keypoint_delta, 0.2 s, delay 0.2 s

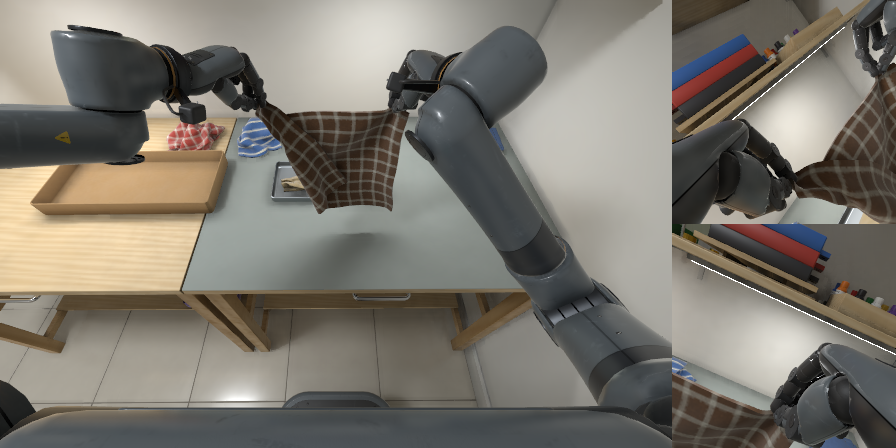R 106 283 455, -24 90 36, 9 -35 93, 0, tips 16 47 121, 24 53 123, 6 55 124, -14 43 57. L -145 282 455, 21 91 37, -44 42 -79, 0, tips 17 -52 120, 25 -59 126, 6 -40 118, -14 -43 57. Base. Head 0 54. Camera 629, 0 81 58, 100 0 0

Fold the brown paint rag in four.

R500502513501498504501498504t505527484i499486493m500485491r500500500 L488504517521496497524494494t505476486i498524489m500504498r500500500 B500500500
